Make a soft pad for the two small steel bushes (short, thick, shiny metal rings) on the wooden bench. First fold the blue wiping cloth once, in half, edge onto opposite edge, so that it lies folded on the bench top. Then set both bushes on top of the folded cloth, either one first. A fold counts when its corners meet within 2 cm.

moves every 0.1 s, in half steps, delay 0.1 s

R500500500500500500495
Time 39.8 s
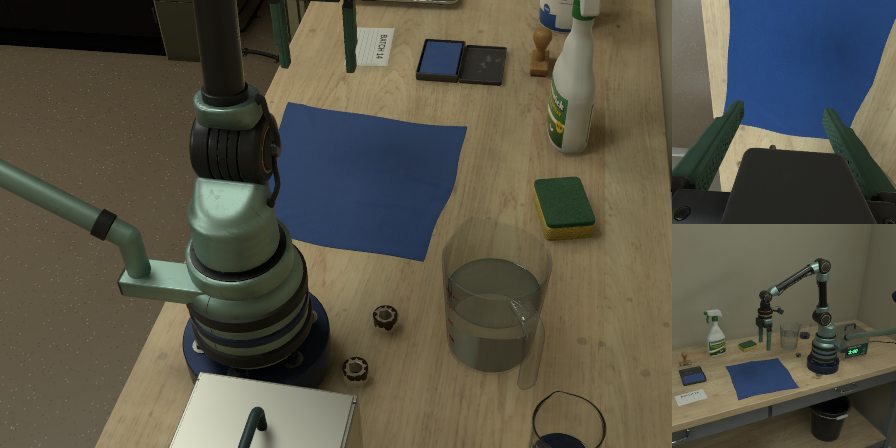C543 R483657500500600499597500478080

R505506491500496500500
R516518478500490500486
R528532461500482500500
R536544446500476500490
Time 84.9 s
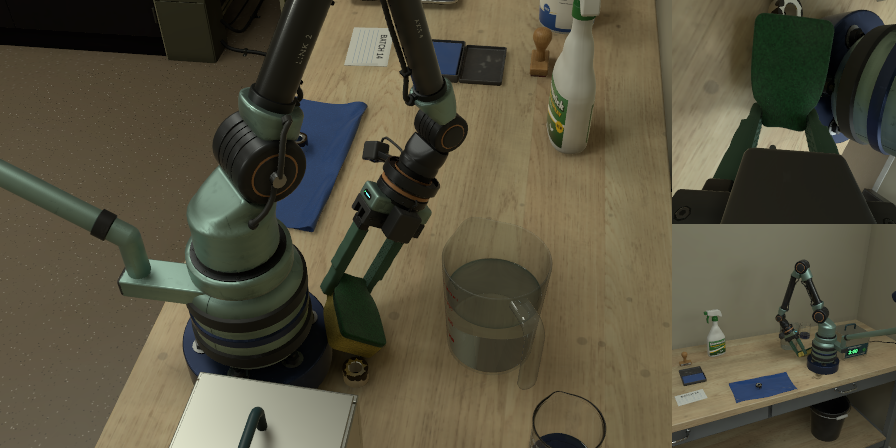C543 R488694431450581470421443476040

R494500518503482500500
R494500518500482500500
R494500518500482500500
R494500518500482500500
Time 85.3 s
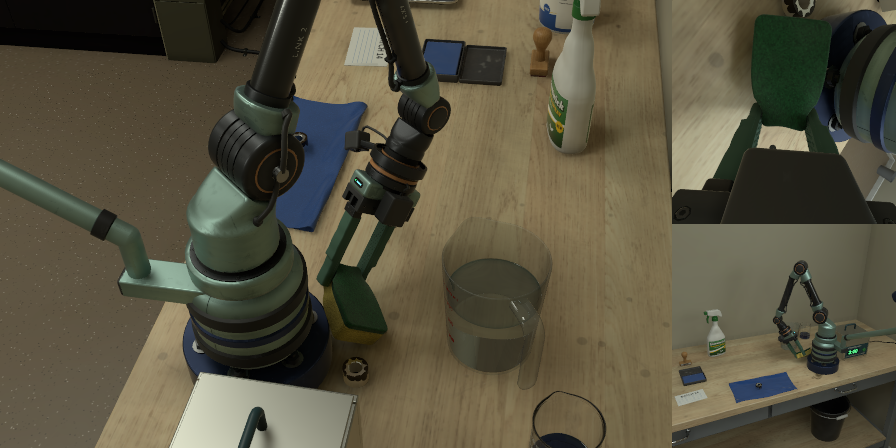C543 R487693435454581464425443466040

R494500518500484500500
R494500515500484500500
R493500513501486502500
R493500513500486500500
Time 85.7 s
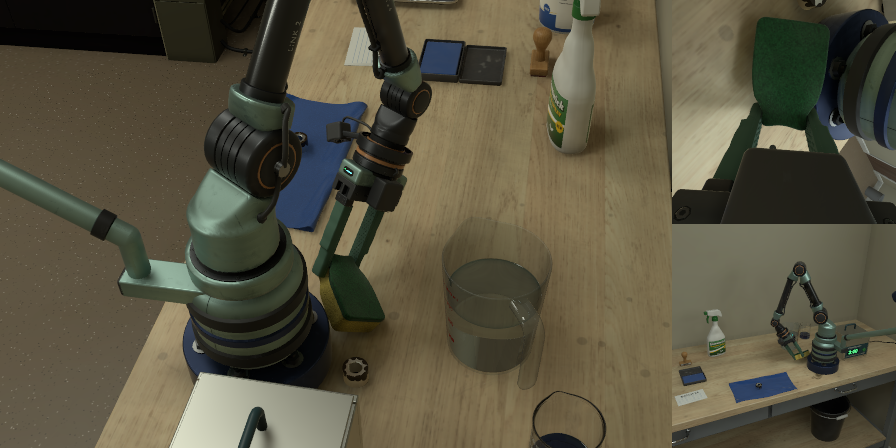C543 R485693439459581458430443457040

R493500511500488500500
R496500508500492500500
R498500504
hold
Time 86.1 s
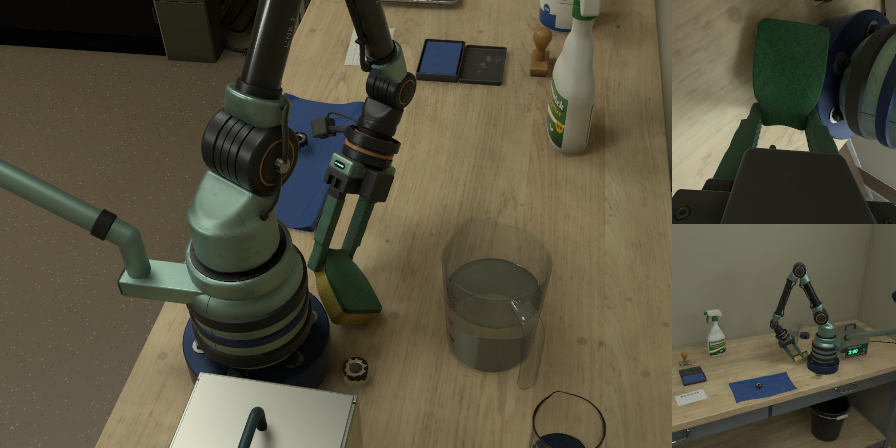C543 R484694441463581455434443451040

R500500500501500502500
hold
hold
R504486489500506503500
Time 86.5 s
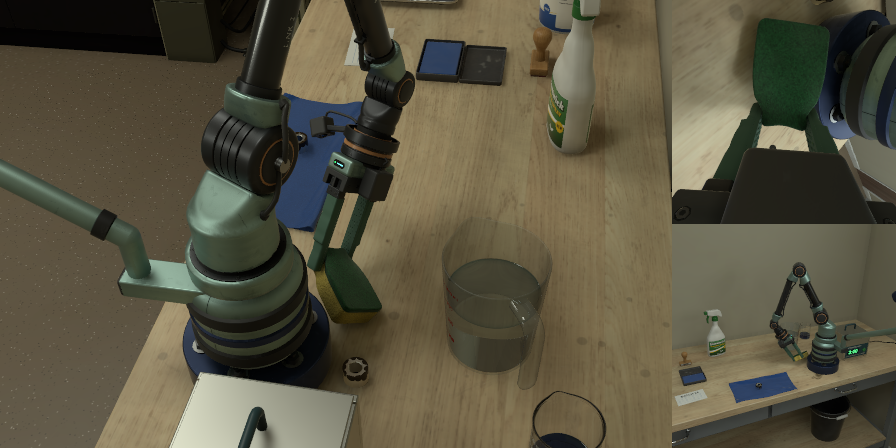C543 R484694441463581455435443450040

R507472479500514503500
R509468475500518503500
R509472473500520503500
R509478475500522503500
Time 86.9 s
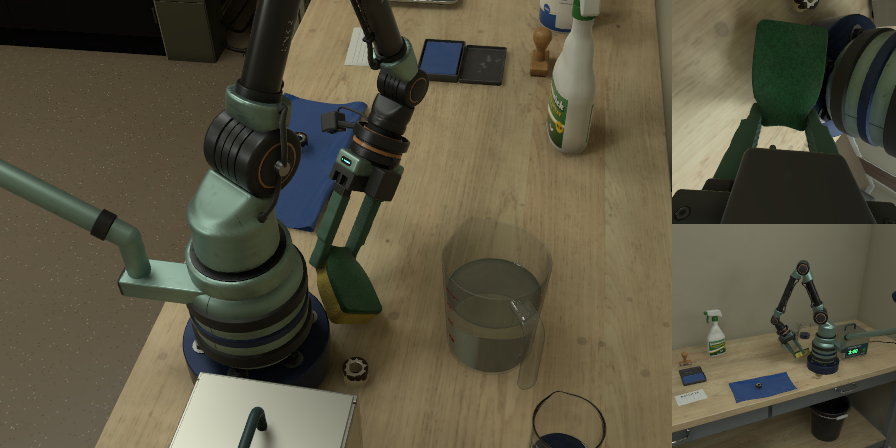C543 R485688437457581459431441457040

R507486477498520501500
R506492478498520501500
R506494478498520501500
R504498479500520500500
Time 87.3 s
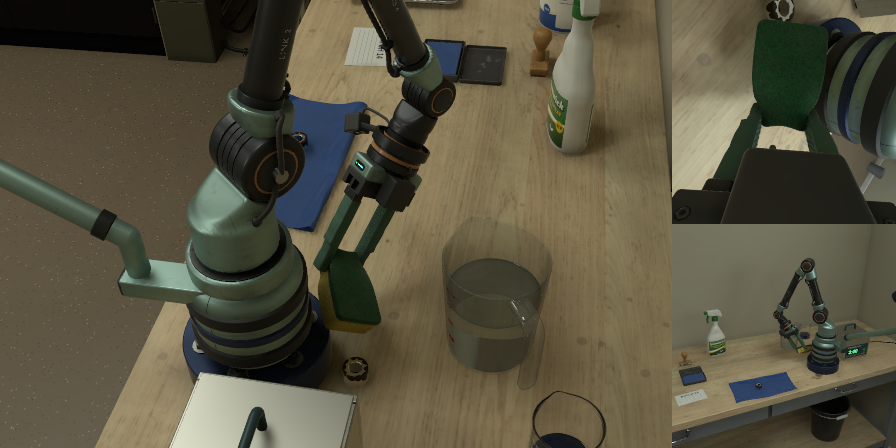C543 R487685432450580466426441467040

R505500481500520500500
R504500482500520500500
R505500483500518500500
R505502486500516500500
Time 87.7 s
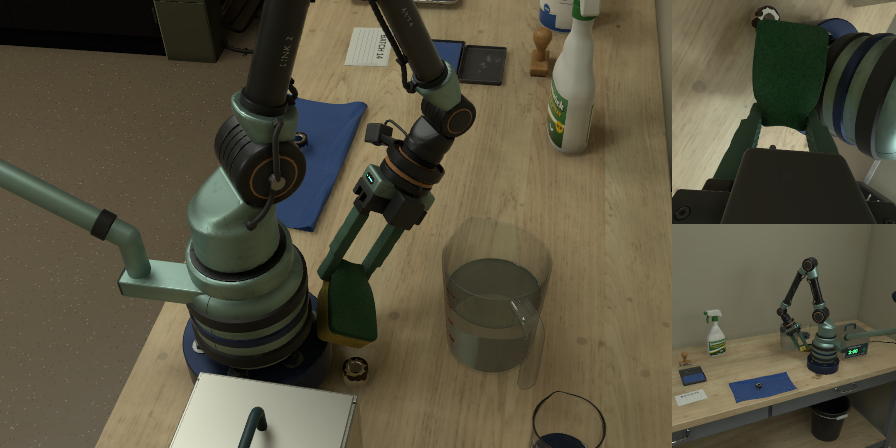C543 R488685427445580476422440481040

R503502488500516500500
R503502488500514500500
R504502489500512500500
R504502492499512498500
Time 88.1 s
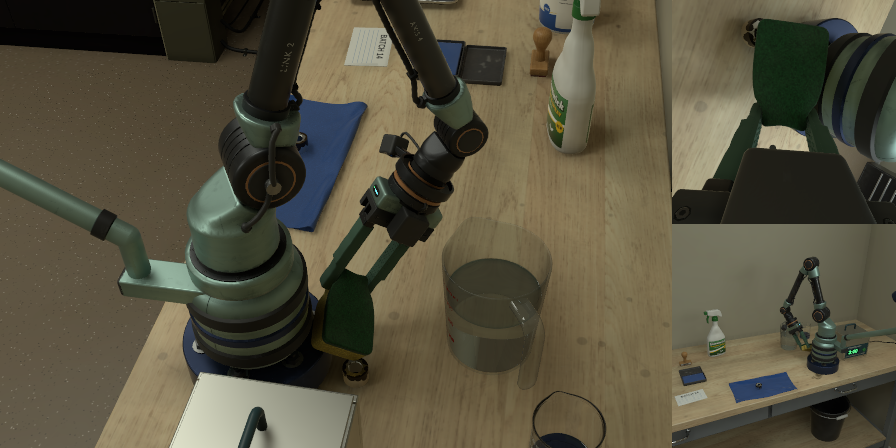C543 R489685424443580482421440489040

R502502493499510498500
R501500494500506500500
hold
hold
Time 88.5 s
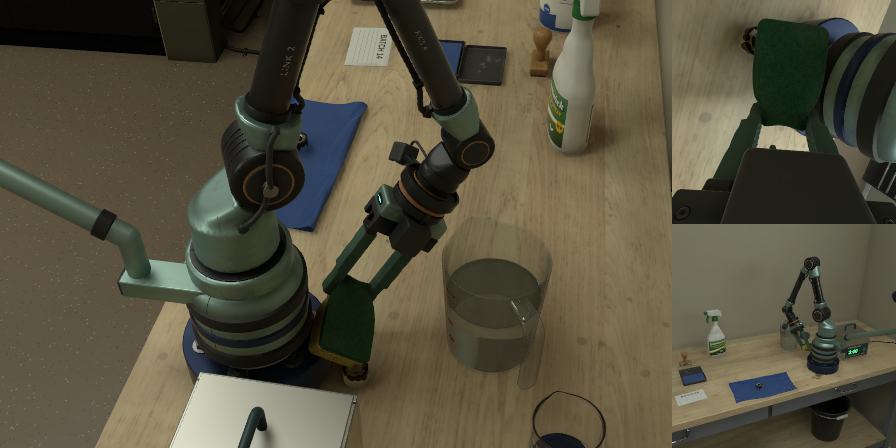C543 R489686422442580486420441495040

hold
R501504502
R501508502
R501510502
R498510501498498501500
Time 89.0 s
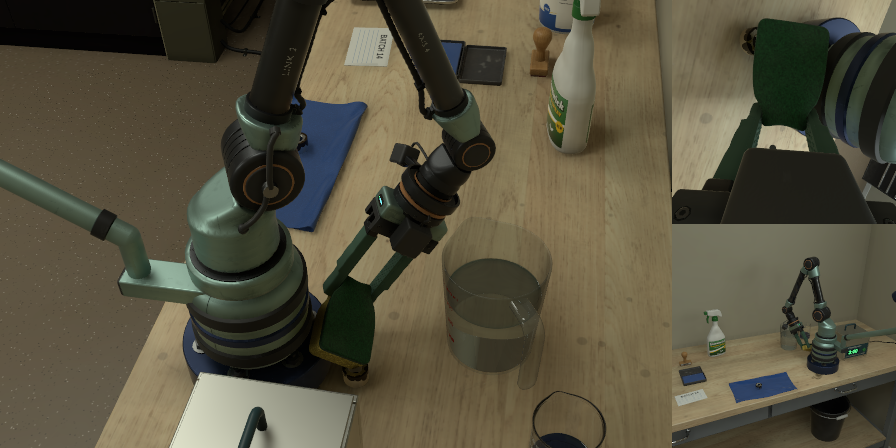C543 R490686422442580486420441495040

R497510502501494504500
R494508502503488508500
R494508502505488509500
R496506501503490510500
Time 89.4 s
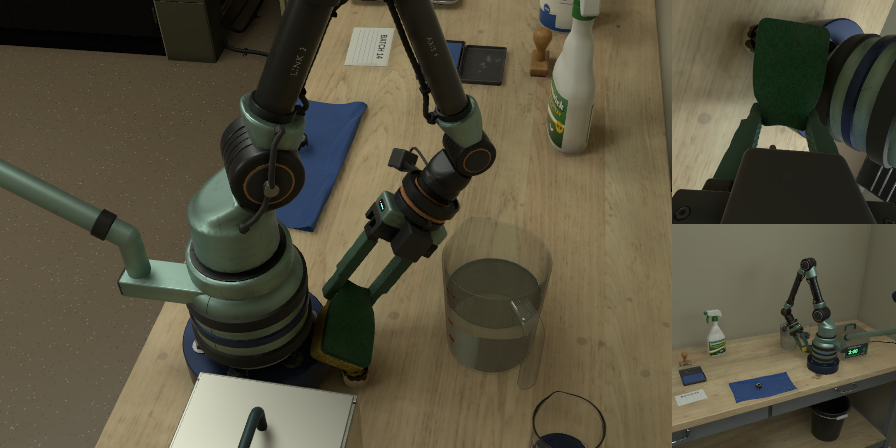C543 R489688423440578484422438490040

R496506501503490510500
R496506501503490510500
R497504502502494506500
hold
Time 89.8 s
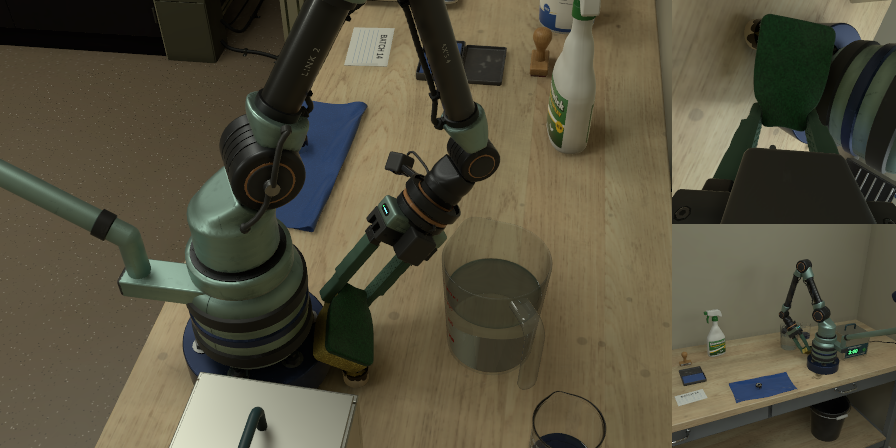C543 R488690423435574481428432483040

hold
hold
hold
R497502500502498503500
R496502498504496505500
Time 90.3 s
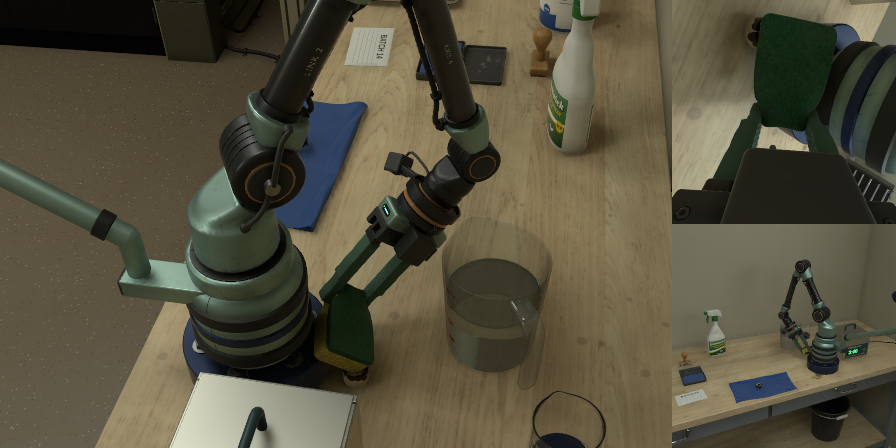C543 R488690423435573480429432482040

R496504498502496506500
R497506502501494504500
R498508504501494504500
R501508504501494504500
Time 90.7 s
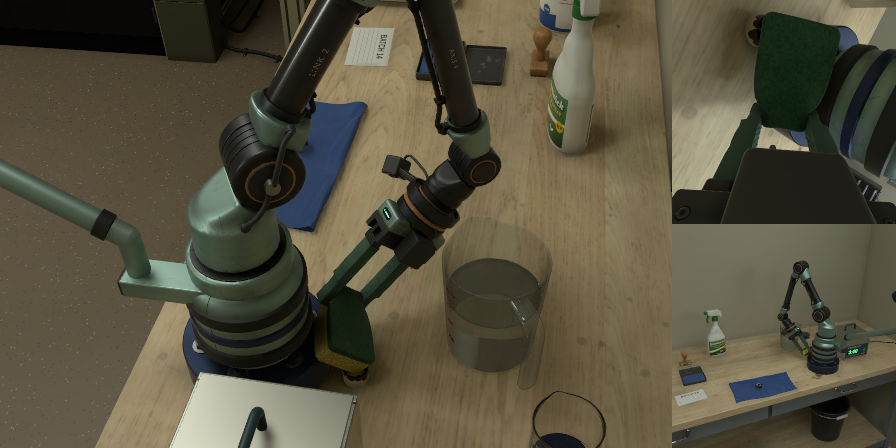C543 R487691424433571478433429478040

R501506504501492504500
R503504508501492504500
R503504508501494502500
R502502506501494502500
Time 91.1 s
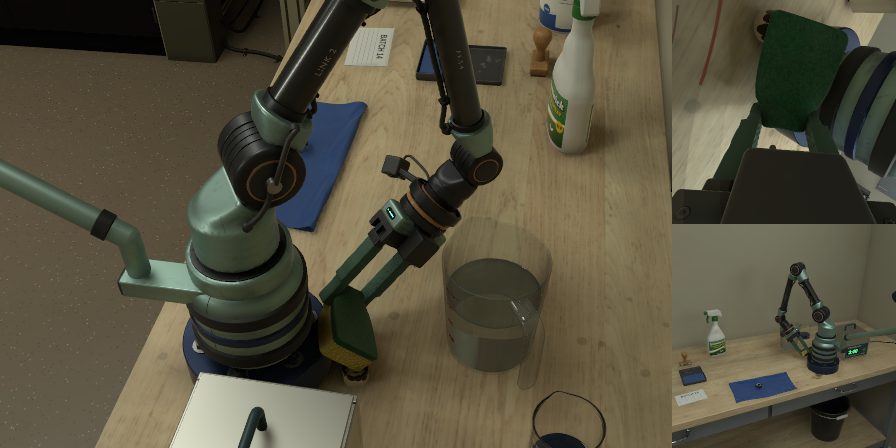C543 R487692425432569475436427474040

R502502509501492502500
R501502512501490502500
R500500513500488500500
R501500514500486500500
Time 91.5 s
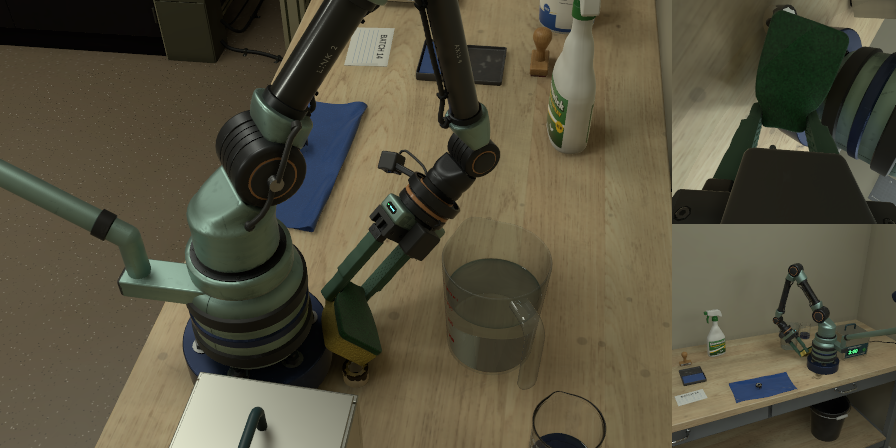C543 R487692427434568469439427469040

R500502516500486500500
R495502517500484500500
R494500515500482500500
R494500515501482502500
